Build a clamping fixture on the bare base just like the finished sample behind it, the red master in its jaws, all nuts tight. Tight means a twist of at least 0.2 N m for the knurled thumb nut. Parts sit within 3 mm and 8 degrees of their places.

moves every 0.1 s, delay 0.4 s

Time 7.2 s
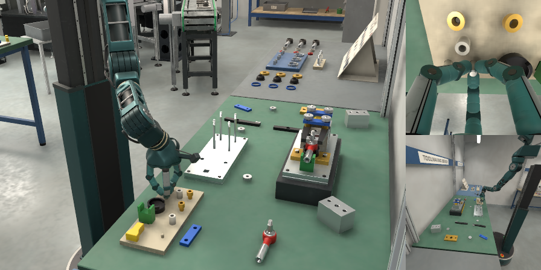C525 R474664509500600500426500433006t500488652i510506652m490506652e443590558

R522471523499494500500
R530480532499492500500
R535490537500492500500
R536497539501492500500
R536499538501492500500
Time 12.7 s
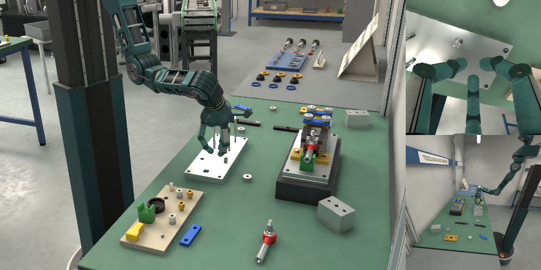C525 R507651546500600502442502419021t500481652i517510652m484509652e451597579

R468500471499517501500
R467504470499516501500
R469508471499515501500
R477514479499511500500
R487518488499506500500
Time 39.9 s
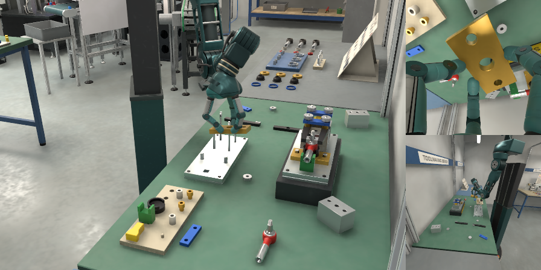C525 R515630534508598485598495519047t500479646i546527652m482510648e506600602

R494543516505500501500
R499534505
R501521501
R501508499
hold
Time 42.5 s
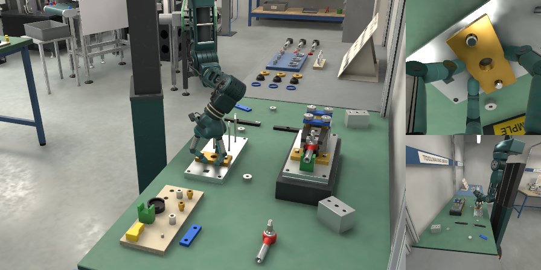C525 R506664554503600503599496517047t500479646i546527652m482510648e500603618

Rt500480505i483490498m489506503
Rt500466506i501500500m471516504
Rt500466505i503502500m468519504
Rt500473502i505503500m472516501
Rt500482500m490506500
Rt500488499i501501500m499501500
R499501501m503498500
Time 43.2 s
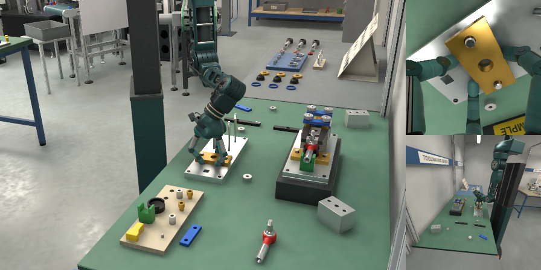C525 R506664554503600503599496517074t500458651i546527653m466520652e500603618

R499493501t500498500
R500485501t500512501i490494500m509495500
R500488501t500524500i478487497m521488498
Rt500505500i501501500m499501500
Rt500498500
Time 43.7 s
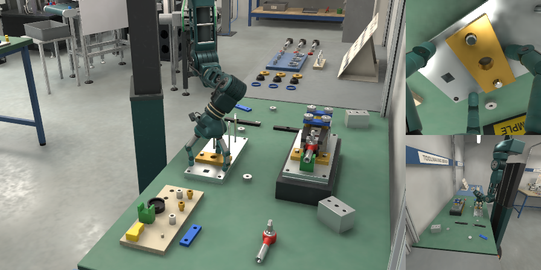C525 R506663554503600503599496517104t500434652i550529653m450529652e500603618

hold
hold
hold
hold
R501500499
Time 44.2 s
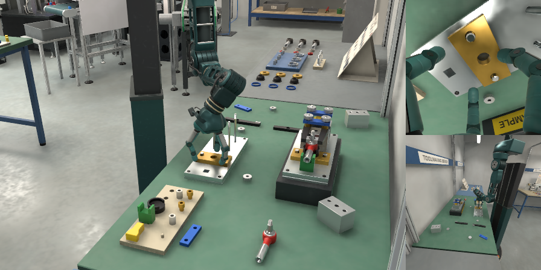C525 R506660554503600503599496517093t500444653i547527653m453527653e500603618

hold
hold
hold
R501491493t500505500i495497500m505497500
R502482484t500511500i491495500m510494500
R503479470499500501500t500512500i490494500m510494500
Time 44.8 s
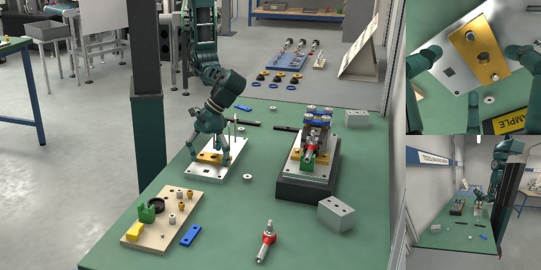C525 R506660554503600503599496517096t500444653i549528653m451528653e500603618

R504480458499500502500t500512500i490494500m510494500
R505482452499500502500t500510500i490494500m510494500
R505487453498500502500t500509498i489493498m512493498
R504496462t500502500i499499500m501499500
R503504474t500503499i497498499m503498499
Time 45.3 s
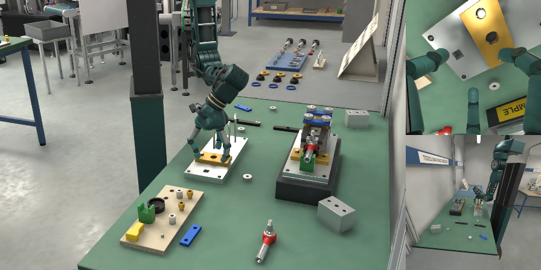C525 R508651542502600502599498517072t500457653i539522653m461522653e504602606

R501504487t500500501i501500501m499501501
R500501496
hold
hold
B500500500
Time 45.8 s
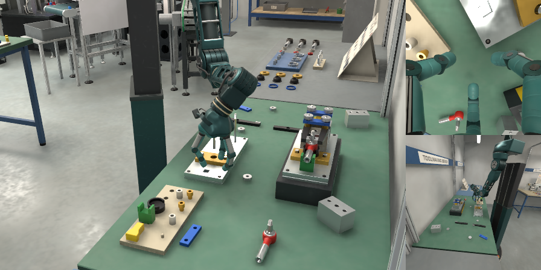C525 R510650524500600500599500517054t500465652i531518652m469518652e508596590

B495500503
B487500510
B478500521
R497500500500500500500 B469499532
B460498541
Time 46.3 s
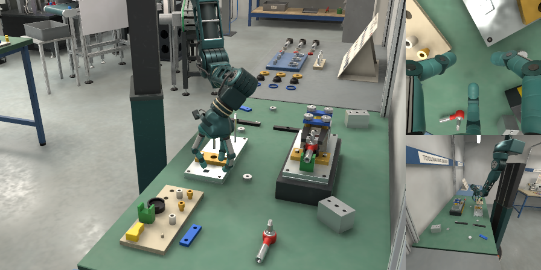C525 R509650524500600500599500516056t500464653i531518653m469518653e507596590

B452497547
B446496550
R500500500 B441495553
B436495554
B432495554
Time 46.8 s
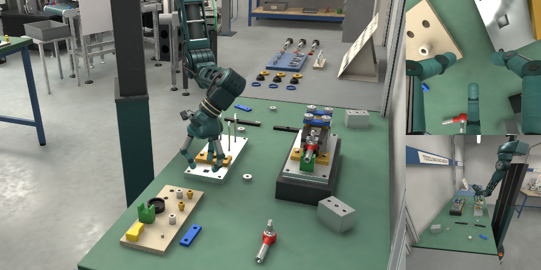C525 R499650524500600500597500525056t500464653i531518653m469518653e492596590

B430494554
R499500499 B430494554
B431494551
B433495547
B437495543
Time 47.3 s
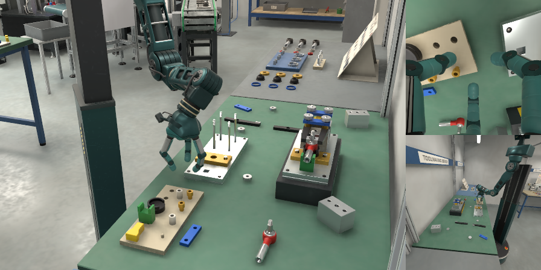C525 R484650522500600500590500544056t500464653i531518653m469518653e464596585

B442496540
B447496536
R501500500 B454497530
B462497524
B471498518
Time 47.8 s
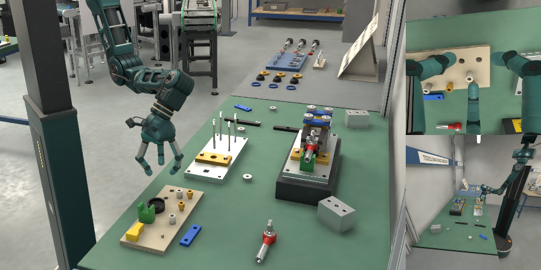C525 R468650517500600500580500560056t500464653i531518653m469518653e436596575

R502500501 B479498511
R501500501 B489498503
B494498501
B490498506
B479498515
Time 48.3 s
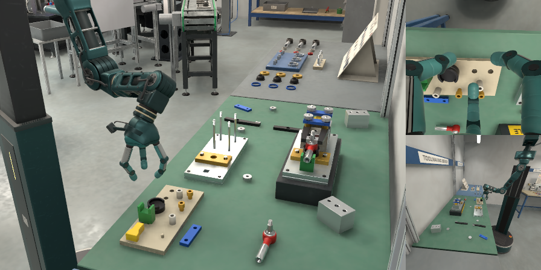C525 R459650512500600500574500567056t500464653i531518653m469518653e422596567

B466498519
B455498521
R496500496 B446498525
B440498528
B437498530
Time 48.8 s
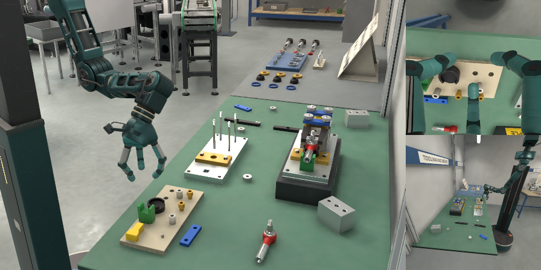C525 R457650511500600499570501572056t500464653i531518653m469518653e416596563

B437499532
R501500501 B439499532
B443499531
B450500528
B459500522
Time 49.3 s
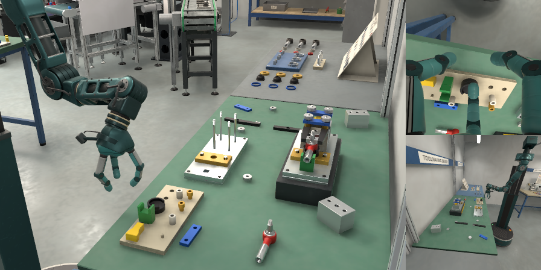C525 R442650498500600500559500581056t500464653i531518653m469518653e395596545

B470501516
R502500502 B482501508
hold
hold
hold
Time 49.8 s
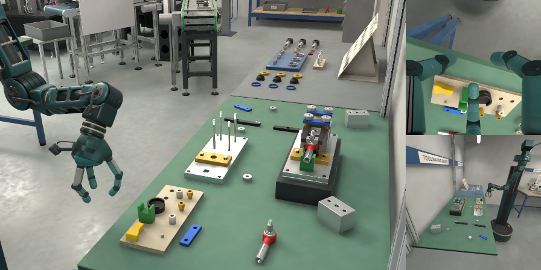C525 R431650487500600500550500586056t500464653i531518653m469518653e380596528

hold
hold
hold
hold
hold
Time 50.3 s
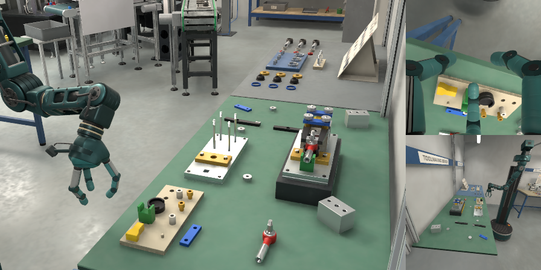C525 R431650486500600500550500587056t500464653i531518653m469518653e379596527

R508493503500495500500 B500500500
R516487504500488500500
R524490505500477500500
R529496506500468500500
R529500507500463500500
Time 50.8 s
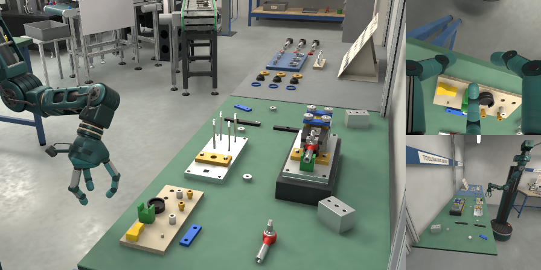C525 R432649486500600500548500588056t500464653i531518653m469518653e380596527

R527502507500462500500
R526503506500461499500
R525504506500462499500
R525505506500462499500
R527506506500461499500
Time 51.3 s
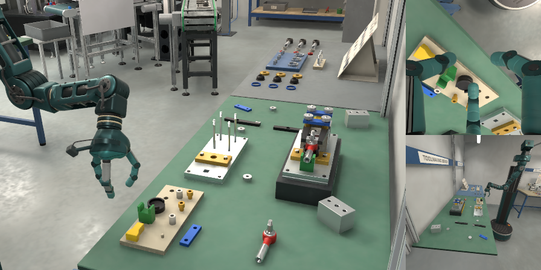C525 R447646490499600500491500600056t500464653i531518653m469518653e384595528

R529509506500462499500
R530513507500465499500
R524519506501477499500
R515523504501489499500
R506516502
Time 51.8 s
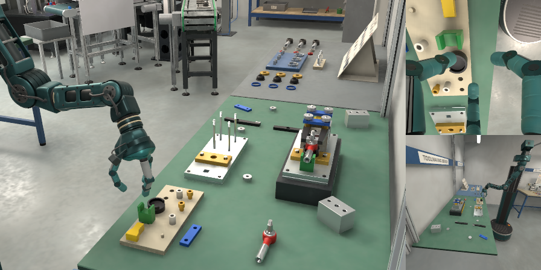C525 R461650493499600499427500569056t500464653i531518653m469518653e387593527

hold
hold
R499500500
R500502500
R500509499
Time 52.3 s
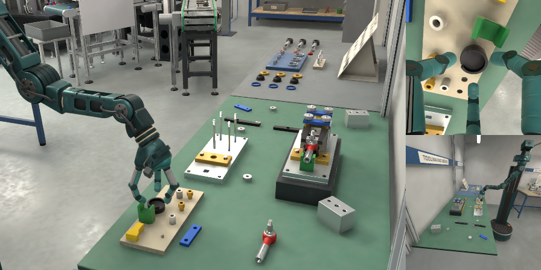C525 R469658495500600500414500551056t500464653i531518653m469518653e392589525

R500515499
R500517499
R500514500
R500508500
hold
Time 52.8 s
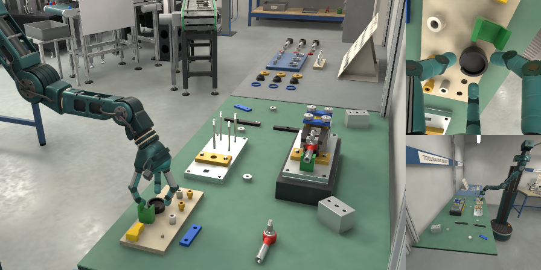C525 R469661495500600500414500551056t500464653i531518653m469518653e393589525

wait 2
Rt500506500i495497500m505497500
hold
Rt500506500i495497500m505497500
Rt500506500i495497500m505497500
Rt500506500i495497500m505497500
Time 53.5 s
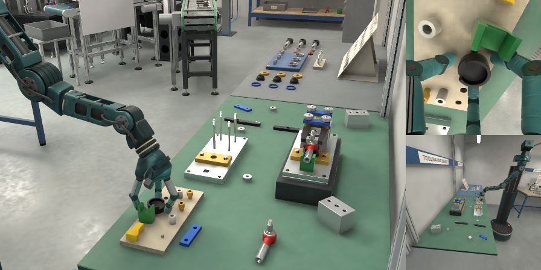C525 R469665495500600500414500551055t500464653i531518653m469518653e394588525

Rt500505498i493496498m506496498
Rt500515494i481489491m519489491
Rt500524488i470483482m530483482
Rt500527486i467481479m533481479
hold
hold
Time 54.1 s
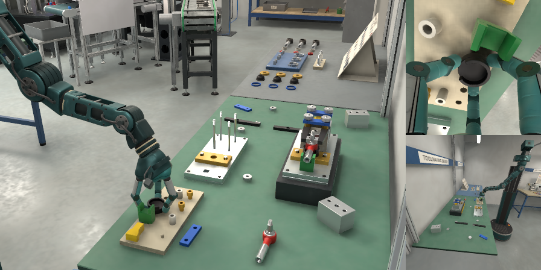C525 R469665495500600500414500551041t500472653i526515653m475515653e394588525

hold
Rt500525487
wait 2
R500486500
R500472500
R500459500
R499453500
R499456500
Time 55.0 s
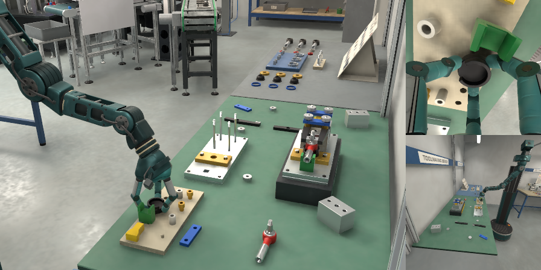C525 R469665495500600500414500551039t500473652i524514652m476514652e393589525

R500467500
R501482500
R500494500
hold
hold
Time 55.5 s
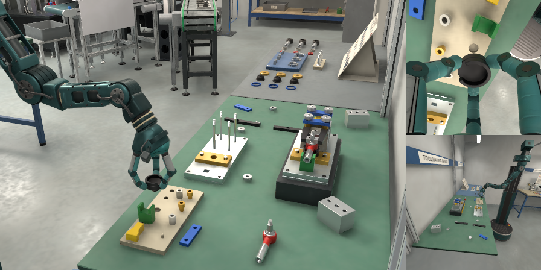C525 R469643495500600500414500551039t500473652i524514652m476514652e391590526

hold
hold
hold
hold
B502500497
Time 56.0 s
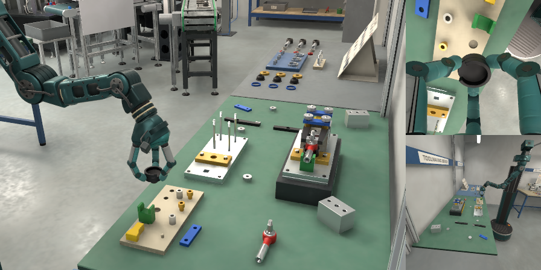C525 R469641495500600500414500551039t500473652i524514652m476514652e391590525

B510500490
B520500478
R501500502 B530499466
B540498455
R502500502 B549498447
R501500500500501500500 B556497440
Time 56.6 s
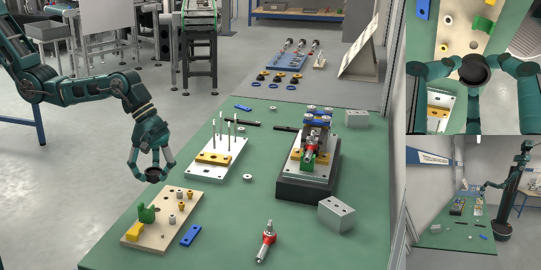C525 R469641494500600500415500553039t500473652i524514652m476514652e394590527

B560496433
B564496428
B567495427
B568495427
B566495429
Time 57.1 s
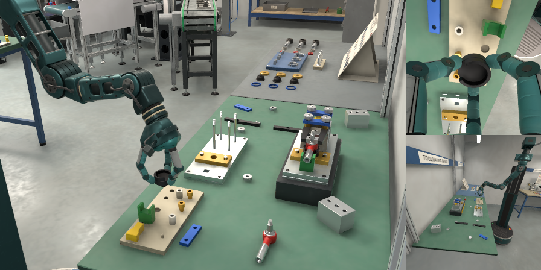C525 R477641489500600500429500571039t500473652i524514652m476514652e409590537

B563496433
B558496437
B552497443
B545497451
B537498461
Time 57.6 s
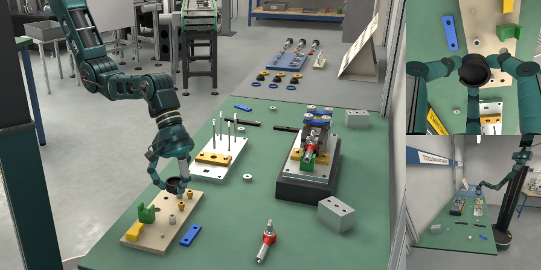C525 R485641480500600500451500587039t500473652i524514652m476514652e433590545

R499499500 B526499473
B516499485
R498498501 B506499493
B500499493
B497499487
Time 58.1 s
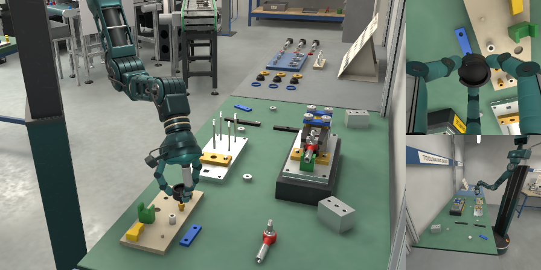C525 R489641473500600500467500594039t500473652i524514652m476514652e449590546

B496499477
R500499499 B496499469
B495499461
B494500455
B493500449
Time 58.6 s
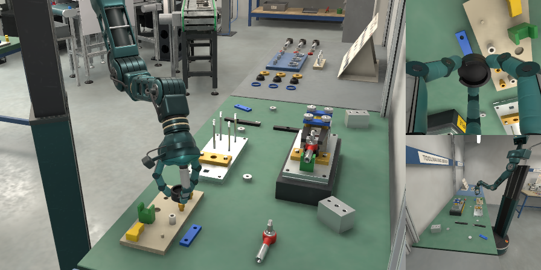C525 R485641471500600500471500596039t500473652i524514652m476514652e448590545

R498499500 B492500443
B491500437
B490500432
B489500427
B489500422
